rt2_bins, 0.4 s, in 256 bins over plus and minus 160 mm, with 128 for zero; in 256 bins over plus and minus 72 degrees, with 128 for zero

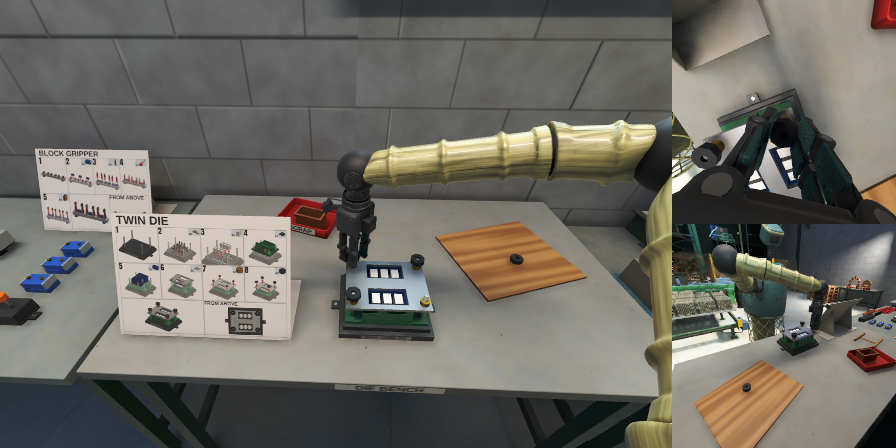R 675 -54 144, -1 0 -100, 76 -65 0, 31. Base. Camera 137 -2 659, 79 -1 -62, -1 -100 0

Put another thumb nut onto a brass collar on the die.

0 128 128 124 128 128 100 210 128 128 128
